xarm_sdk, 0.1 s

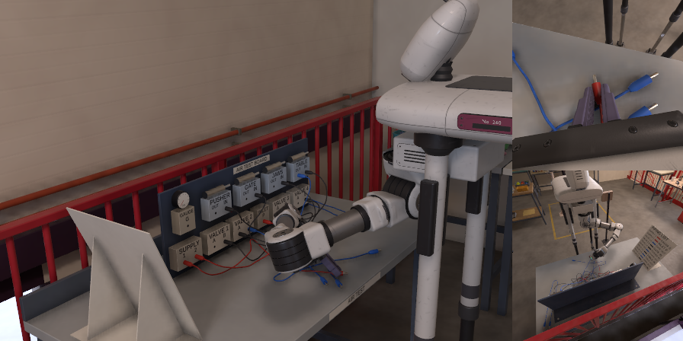R 477 -39 16, -55 -33 -76, -52 86 0, 12. Base. Camera -361 1349 824, 61 -74 -29, -78 -62 -4
arm.set_servo_cartesian([477.1, -38.7, 15.6, -180.0, -40.1, -148.9])
arm.set_gripper_position(96)
base.move(0.0, 0.0, 0.0)

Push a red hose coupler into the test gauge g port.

arm.set_servo_cartesian([480.9, -33.4, 39.6, -180.0, -40.1, -146.4])
arm.set_gripper_position(0)
base.move(0.1, 0.0, 0.0)
